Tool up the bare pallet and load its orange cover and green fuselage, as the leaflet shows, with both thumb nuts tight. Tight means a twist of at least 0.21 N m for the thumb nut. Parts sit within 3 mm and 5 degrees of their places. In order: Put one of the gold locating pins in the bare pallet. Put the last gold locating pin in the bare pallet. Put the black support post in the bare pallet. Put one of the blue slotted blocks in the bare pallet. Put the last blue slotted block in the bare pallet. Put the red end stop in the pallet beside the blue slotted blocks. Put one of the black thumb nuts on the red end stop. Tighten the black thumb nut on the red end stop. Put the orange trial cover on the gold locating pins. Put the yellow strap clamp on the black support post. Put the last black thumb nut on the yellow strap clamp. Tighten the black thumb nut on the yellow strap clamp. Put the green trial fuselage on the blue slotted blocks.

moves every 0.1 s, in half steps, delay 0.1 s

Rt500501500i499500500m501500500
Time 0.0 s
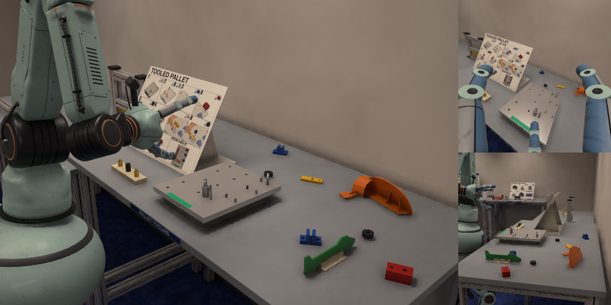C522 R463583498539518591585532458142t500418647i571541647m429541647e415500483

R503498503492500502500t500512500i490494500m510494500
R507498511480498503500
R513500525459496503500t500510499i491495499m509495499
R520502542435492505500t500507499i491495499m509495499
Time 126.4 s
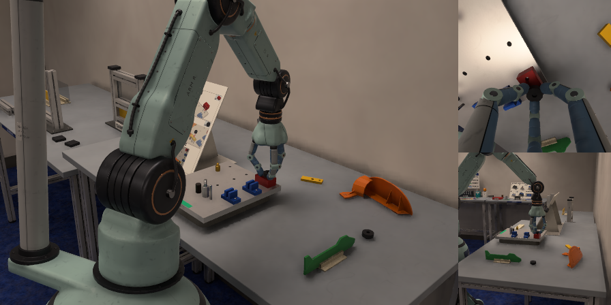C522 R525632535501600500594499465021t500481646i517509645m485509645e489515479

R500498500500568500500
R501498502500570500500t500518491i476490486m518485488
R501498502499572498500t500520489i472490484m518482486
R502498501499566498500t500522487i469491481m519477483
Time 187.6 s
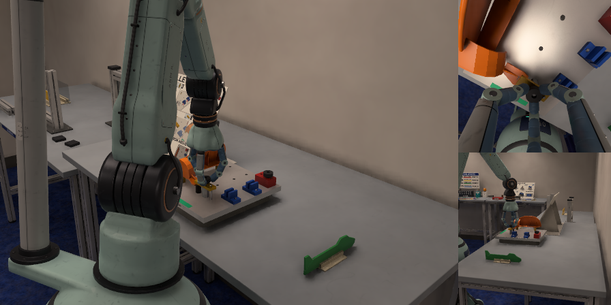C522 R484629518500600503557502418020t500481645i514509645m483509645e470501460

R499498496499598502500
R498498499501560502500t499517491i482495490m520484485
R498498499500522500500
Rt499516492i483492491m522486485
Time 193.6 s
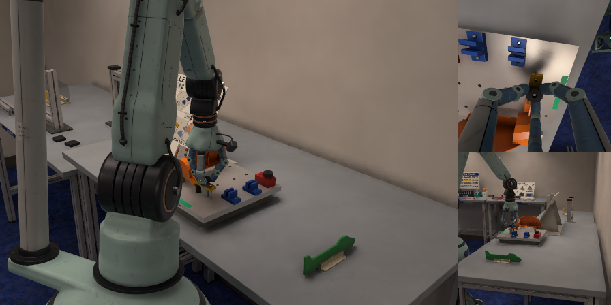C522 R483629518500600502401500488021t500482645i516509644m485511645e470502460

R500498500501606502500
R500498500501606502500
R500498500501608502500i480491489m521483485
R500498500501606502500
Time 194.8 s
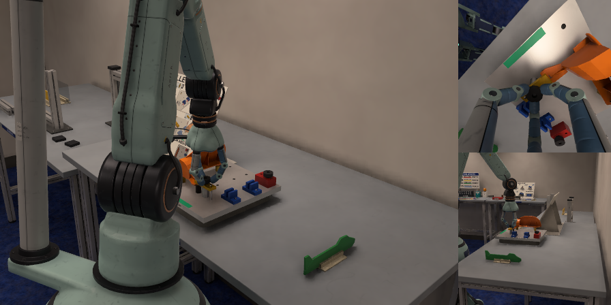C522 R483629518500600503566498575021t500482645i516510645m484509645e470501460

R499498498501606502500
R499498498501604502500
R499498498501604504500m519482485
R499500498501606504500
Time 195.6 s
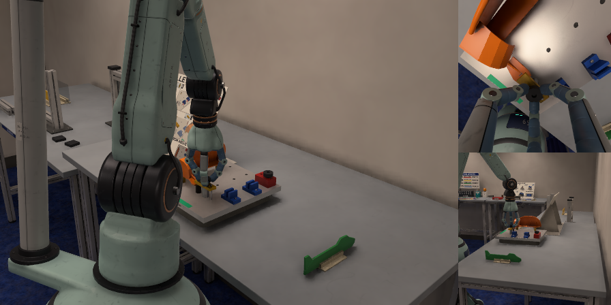C522 R484629518500600503573502432020t500481645i515509645m484508645e470502460

R498498501501606502500
R498498501501602502500t499518491i483490490
R498498501501562502500
R500498500500522500500
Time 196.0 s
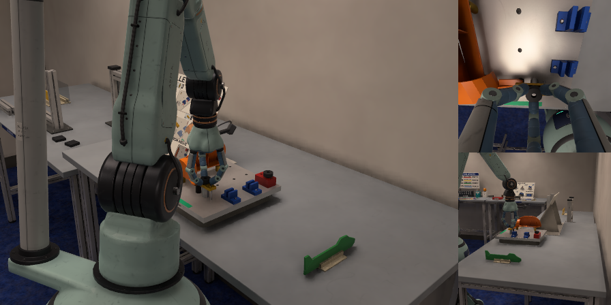C522 R483629517500600503515503401020t500481645i515509645m484508645e470501460

hold
Rt499516492i487492493m518484487
Rt499513494i492495496m514486490
Rt499513494
R499498502t499513494i492495496
Rt499513494m515486490
Rt499514493i491493495m516486489
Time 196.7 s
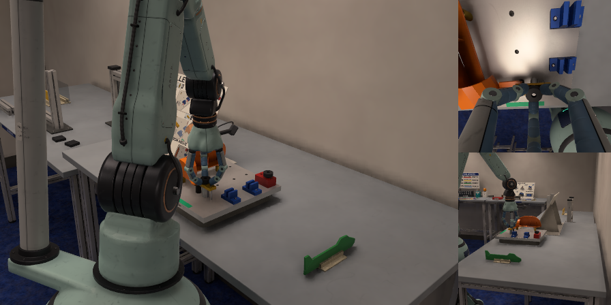C522 R483629517500600503514503401021t500481645i515510645m483508645e470501460

Rt499516491i488492493m519484486
Rt499518490i486490491m521483484
Rt499519490i485490491m522483484
Rt499510496i492495496m512490493
Rt500499500i500500501m500499500
Rt500498500i502501500m498501500
Rt500497500i503501500m497501500
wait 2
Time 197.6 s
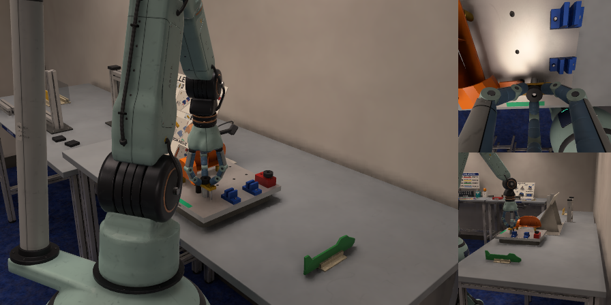C522 R483629518500600503514503401027t500478645i518511645m481510646e470501460

hold
hold
R500498500500474500500t500499500i501501500m499501500
R500496500500432500500t500498501i503501501m498502501
R500496500499402498500t500497501m498503501
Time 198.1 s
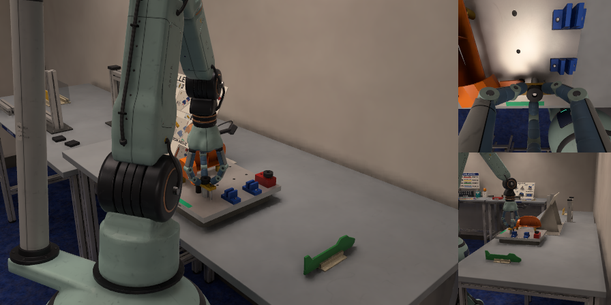C522 R483628518500600503529503404029t500477645i519512645m480510646e470501459

R500498500499394498500
R500498500499390498500i502501500
R500500500499390498500i501501500
R500500500499392498500t500499500
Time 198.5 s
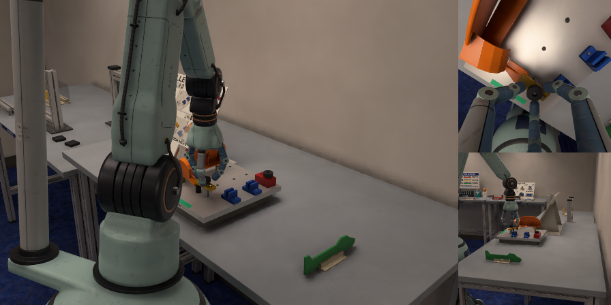C522 R483628518500600502589501454034t500475646i522513646m478512646e470501459

R500500500499392498500
R500500500501392498500
R500500500501390498500
R499500498499390498500
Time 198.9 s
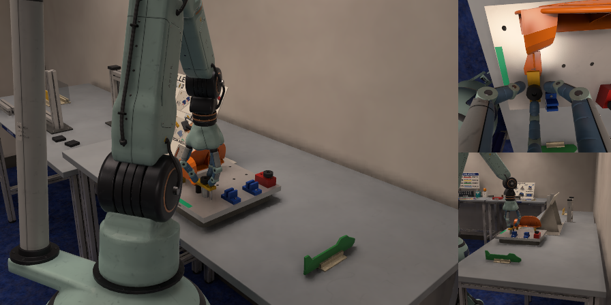C522 R483628518500600503590499543035t500474646i522513646m478512646e470501459

R500500500499392498500
R500500500499390498500
R500500500499392498500
R500500500499394498500
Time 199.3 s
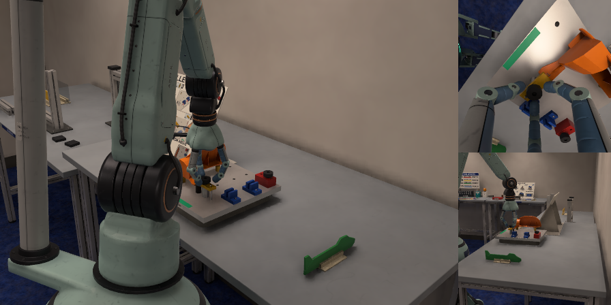C522 R483628518500600503540497592035t500474646i522513646m478513646e470501459

R500500500499390498500
R500500500499392498500
R500500500499390498500
R500500500499392498500
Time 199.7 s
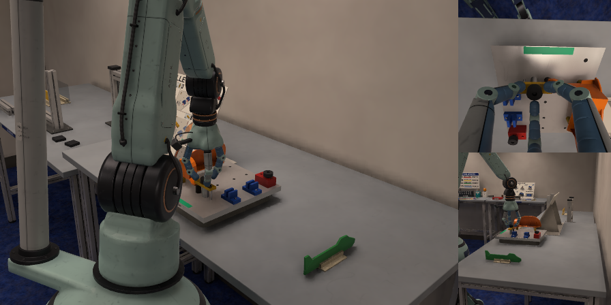C522 R483628518500600502451498587035t500474646i522513646m478513646e470501459

R500500500501390498500
R500500500501392498500
R500500500499392498500
R500500500499394498500
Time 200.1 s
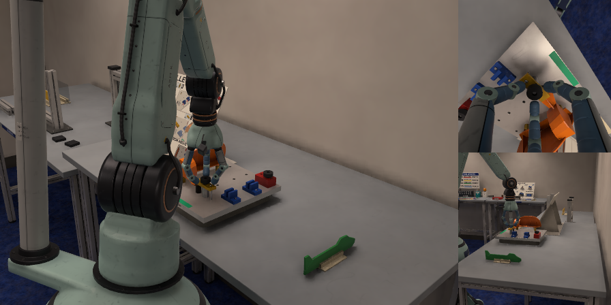C522 R483628518500600503405499533035t500474646i522513646m478513646e470501459

R500500500501392498500
R500502500501390498500
R500504500499392496500
R500504500499416498500
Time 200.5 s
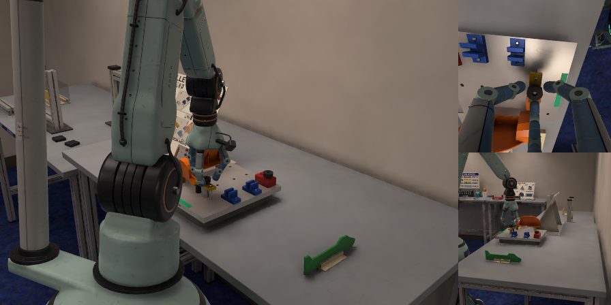C522 R483628518500600502417501445035t500474646i522513646m478513646e470501460

R500502500500460500500
hold
hold
hold
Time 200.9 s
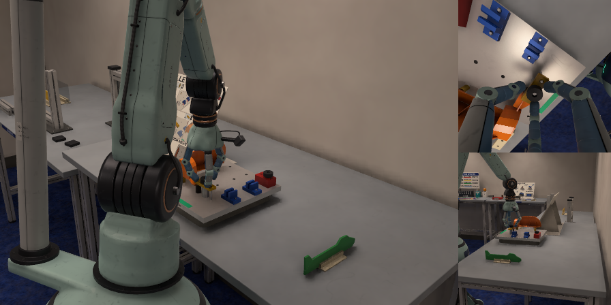C522 R483629518500600502428501431035t500474646i522513646m478513646e470502460

hold
hold
R500502500
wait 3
Rt500504500i497498500m504498500
hold
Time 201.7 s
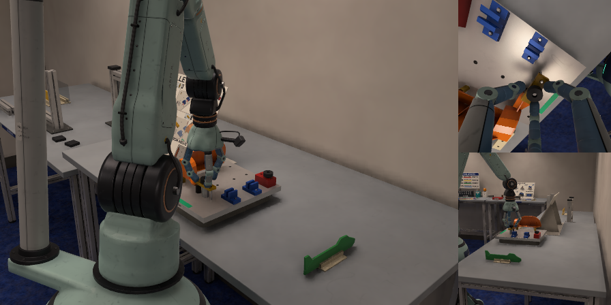C522 R483629518500600502428501431034t500475646i521513646m479512646e470502460

Rt500504500i497498500m504498500
Rt500504500i497498500m504498500
Rt500504500i497498500m504498500
Rt500504500i497498500m500500499
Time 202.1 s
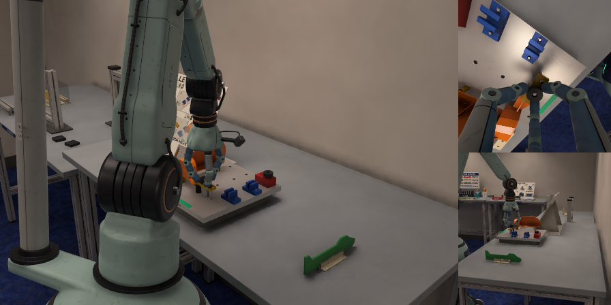C522 R483629518500600502428501431025t500480647i518510646m482510647e470502460

Rt500504498i495497498m506496497
Rt500512494i485491492m517490491
Rt500515492i480488488m522487487
Rt500515492
R502498499500522500500
R502498499500564500500
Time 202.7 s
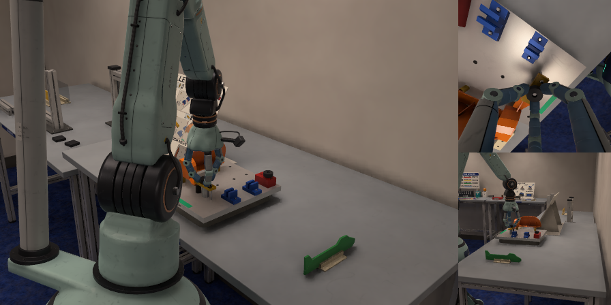C522 R483629518500600502419501441021t500482646i516509646m484510646e470502460

R500500500501594502500t500516492i480488487m522487486
R500498500501604502500t500518491i477487485m524485484
R501498498501604502500t500520489i474486482m526484482
R499500498501604502500t500521488i473485481m528483480
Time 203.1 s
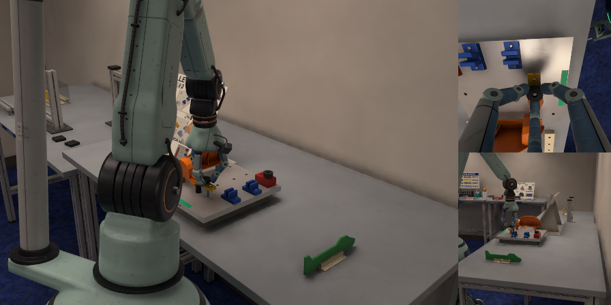C522 R483629518500600503400500505020t500482645i516509646m484510646e470502460

R500498500501602502500
R500498500499604502500
R500498500499604502500
R499498496499604502500m525484482
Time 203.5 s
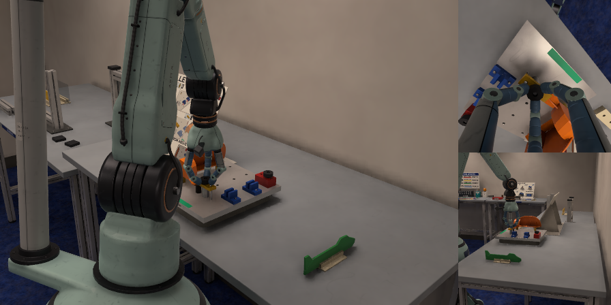C522 R484629519500600502431498573019t500483645i521507646m489509645e470502460

R494498493501608502500i466489479m520484484
R495500495501606502500i466488478
R493500498501606504500
R496500501501606504500m524483482
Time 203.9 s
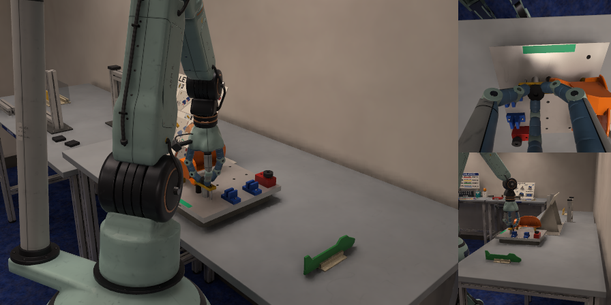C522 R484629517500600503514497599020t500483645i516511646m484507646e470502460

R498500501501600502500i471485479m527486481
R498498501501590502500
R499498502501578502500
R499498502501572502500
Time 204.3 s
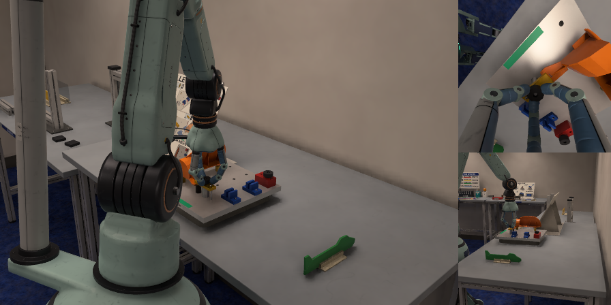C522 R483629517500600502566498575020t500483645i517510646m485508646e470502460

R499498502501568502500
R499498502501570502500
R499498504501568502500
R499498504502568501500i469488480m523482483
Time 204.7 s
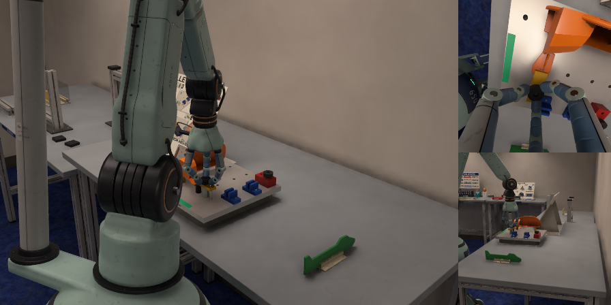C522 R483629517500600502596500527020t500483645i520506646m490513644e470502460

R500500506502570501500i467490480m520480484
R500500508501570502500
R500498508501554502500t501520489i464492479m517479485
R502498508502526499500
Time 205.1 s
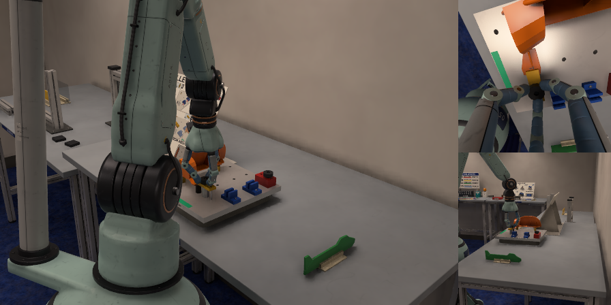C522 R483629517499600502599501488020t500483645i522505646m491512644e470502460

R502498508502508499500t501520489i463494478m516478485
hold
Rt501520489i462495478m515476485
Rt501520489
Rt502520489i462496477m514476485
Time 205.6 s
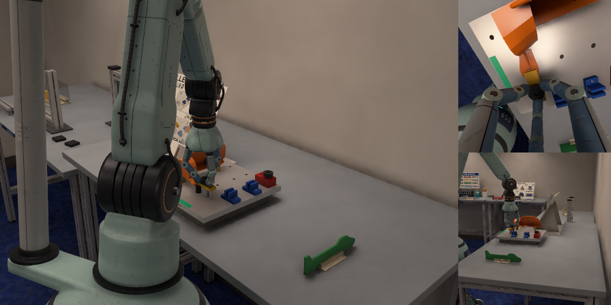C522 R483629517500600502599501485020t500483645i521505646m491512644e470501460

Rt501510495i479496490m510489493
Rt500501500i500499500m501500500
Rt500498500i502501500m499501500
Rt500496500i503502500m497502500
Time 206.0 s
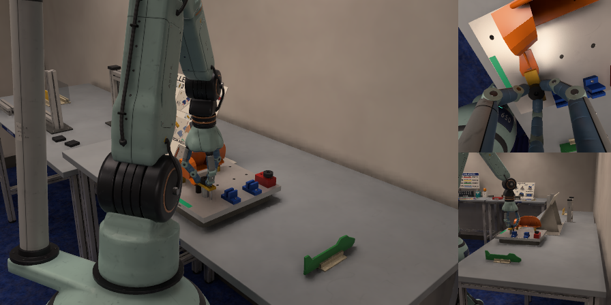C522 R483629517500600502599501485023t500481646i523505646m490513645e470501460

Rm497502500
hold
hold
hold
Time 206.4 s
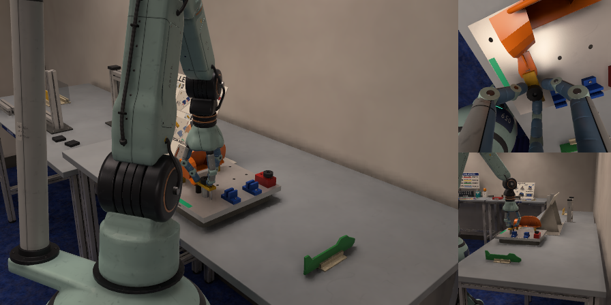C522 R483629518500600503599501484029t500478645i525507646m486514644e470501460

R501502502500512500500m500502500
R501502502500534500500
R500502500500536500500
R500500500500518500500
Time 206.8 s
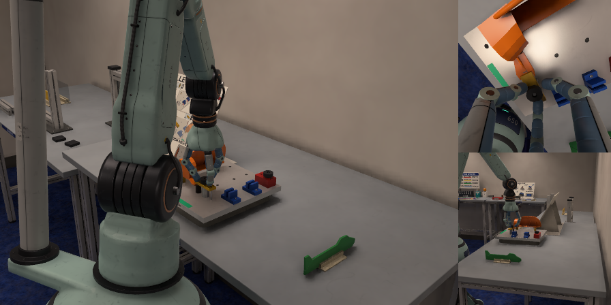C522 R483629518500600502594501467029t500478645i525507646m488515644e470502460

hold
Rm498500501
Rm498500501
Rt500502502i493503501m492497503
Rt500502501
R499502498t500503501i493502500
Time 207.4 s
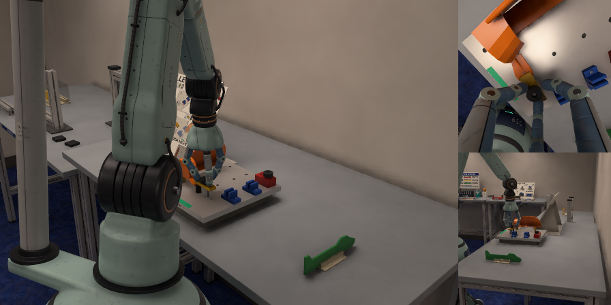C522 R483629518500600503594501465026t500479647i520510647m486514645e470501460

Rm494497502
Rt500509496i488494494m505491497
Rt500518491i479488487m516485490
Rt500524486i473484480m524481482
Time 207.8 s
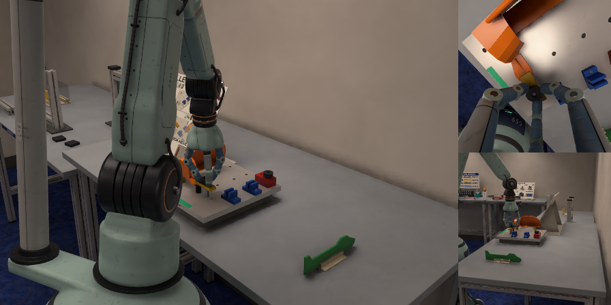C522 R483629518500600502594501465020t500481646i515509645m487513644e470502460

Ri474484482m523482483
R499500498501516502500
R499500498501544502500
R500500500501564502500
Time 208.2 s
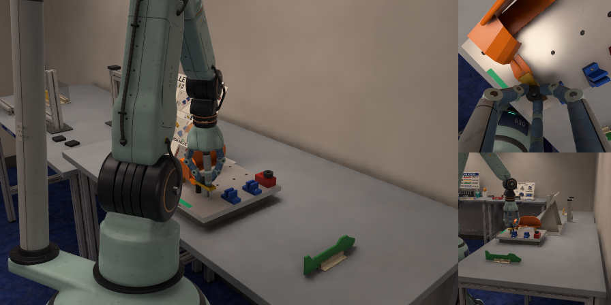C522 R483629518500600503587502451019t500482646i516508645m490514644e470502460

R500500500500572500500i473487482m519480484
R501500502500572500500i471489481m516479485
R501500504501572502500i469492481m512478487
R502500501499556502500i468494481m510475487
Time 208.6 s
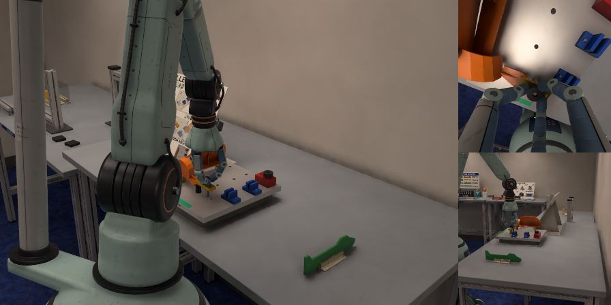C522 R484629518500600503551503414019t500483645i516502644m495518642e470502460

R498498499498528501500i471497484m510472487
Ri472499485m509471486
R497498497i472500485m508469486
hold
R497498497500502500500t501522487i472502485m508468485
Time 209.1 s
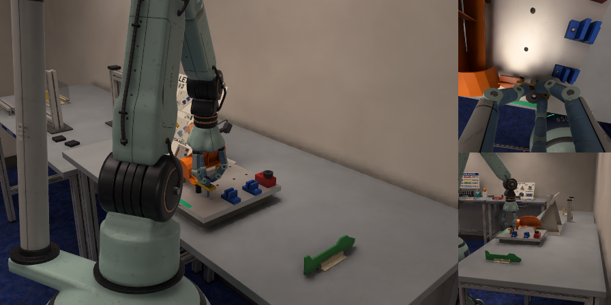C522 R484629518500600503540502408018t500483645i515501643m496518642e470502460

Rm508467485
Rt500512494i485500493m506482493
Rt500501500i500499500m501500500
Rt500498500i502501500m498501500
R498498499t500496500i502503500m496502500
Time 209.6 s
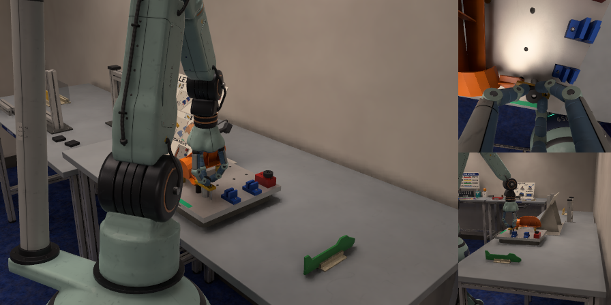C522 R483629518500600503539503408022t500481646i518500644m496520642e470502460

Rt500492500i506508501m488503502
Rt500490500i507512501m484502503
Rt500494501i507512502m484497504
Ri503507502m490495503
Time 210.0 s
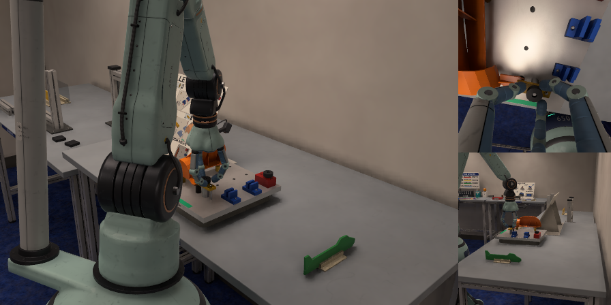C522 R483629518500600503539503408038t500472646i524509645m483521644e470502460

Ri500503501m495495501
Rm498497500
Rm499498500
hold
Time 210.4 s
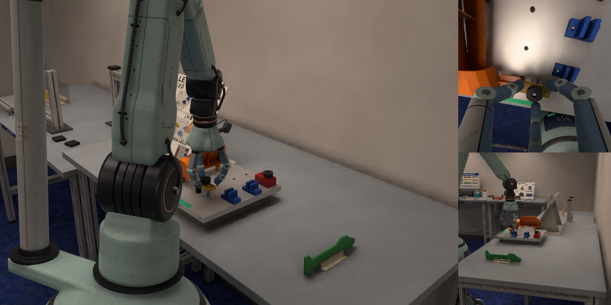C522 R483629518500600503539502408042t500471647i525514646m475515646e470502460

hold
R500492500
R505482497
R519468487501498498500
R537458476503496497500
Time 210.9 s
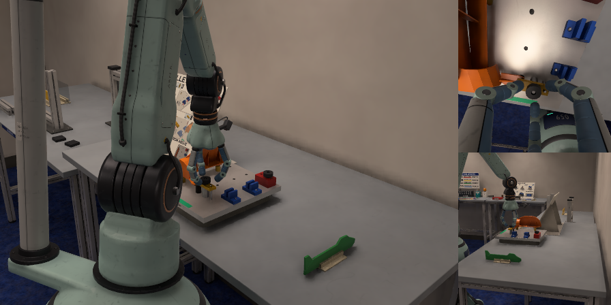C522 R485625517500600503540503408042t500471647i525514646m475515646e469500456

R562456461503492495500
R583462447503490495500
R597474439501488496500
R603488435499488496500
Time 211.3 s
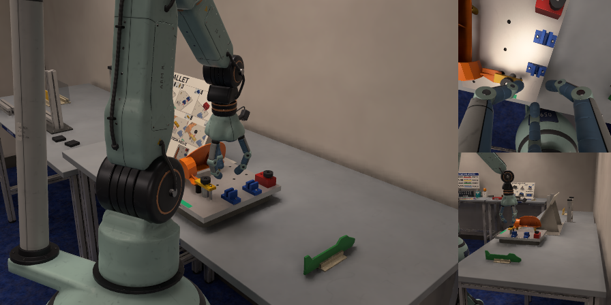C522 R502617506503600506546504411042t500471647i525514646m475515646e466498446

R605498435498490494500
R608502432500488492500
R606508432503488487500
R604514433505488482500
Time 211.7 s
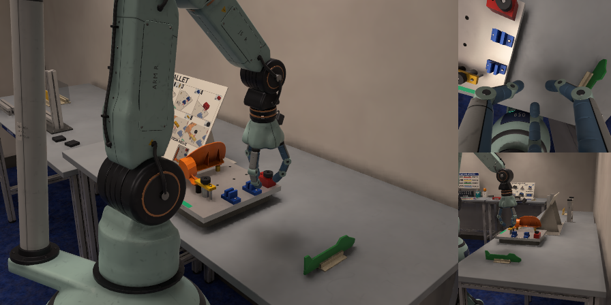C522 R527618490508599509555503416042t500471647i525514646m475515646e468498447

R602520433505488480500
R604524433507490479500
R603534435507490479500
R599542436507488481500
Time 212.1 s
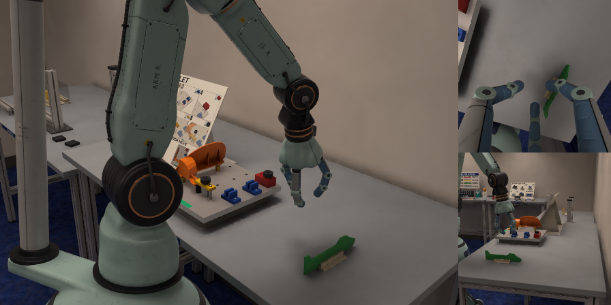C522 R547622477519597515561500421042t500471647i525514646m475515646e476500450

R583548447507490488500
R564550460507494494500
R539542475503496497500
R519530487501498498500
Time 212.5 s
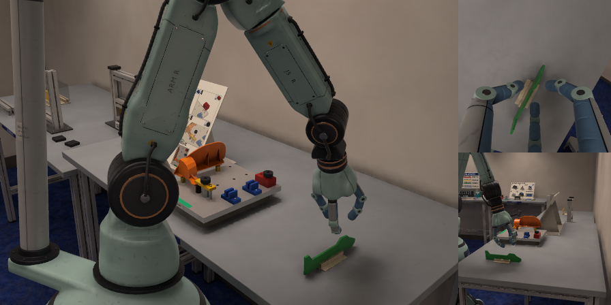C522 R561633468523595520565500424042t500471647i525514646m475515646e492505451

R507514496
hold
hold
hold
hold
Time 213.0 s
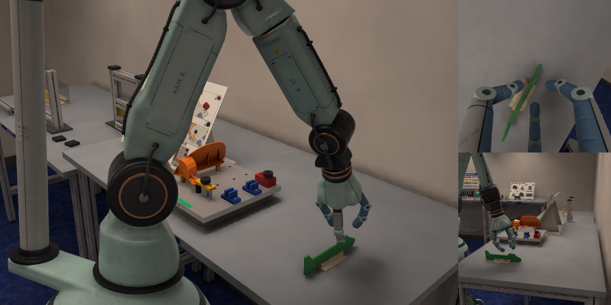C522 R561634468524595520565500424042t500471647i525514646m475515646e494505451

R498506501t500503499i497498499m503498499
R499514502t500510496i487493495m512492495
R499524502t500503499i496498499m504497499
R499532502t500510497i487493495m513492495
R498532501t500499501i500500501m500500501
